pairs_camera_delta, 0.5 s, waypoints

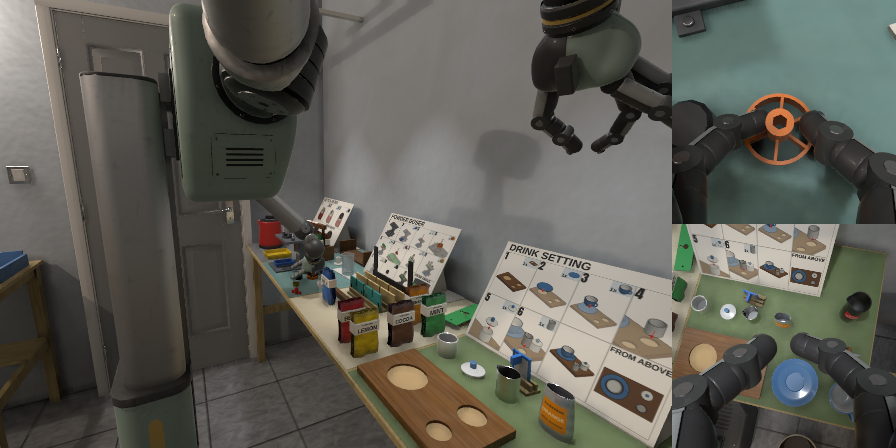R 313 -104 401, 49 67 55, 66 14 -74, 8, tips 0 -14 145, 23 101 130, 0 12 146, -23 102 129. L -98 212 1396, -7 52 85, 100 3 7, 18, tips 0 19 145, 23 -91 139, 0 -16 146, -23 -89 140. Base. Camera 1296, -1 -98 -19

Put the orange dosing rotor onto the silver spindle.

R: position x=+0 y=+0 z=+1 grip=+1 thumb thumb_x=+0 thumb_y=+0 thumb_z=+0 index index_x=+0 index_y=+2 index_z=-1 middle middle_x=+0 middle_y=+0 middle_z=+0 ring ring_x=+0 ring_y=+0 ring_z=+0 | L: position x=-1 y=-56 z=-11 rotation rx=-0.2 ry=+0.0 rz=+0.3 grip=-15 thumb thumb_x=+0 thumb_y=-7 thumb_z=-2 index index_x=+0 index_y=+6 index_z=+3 middle middle_x=+0 middle_y=+7 middle_z=-2 ring ring_x=+0 ring_y=+0 ring_z=+0 | base forward=+0 left=+0 turn_left=+0.0
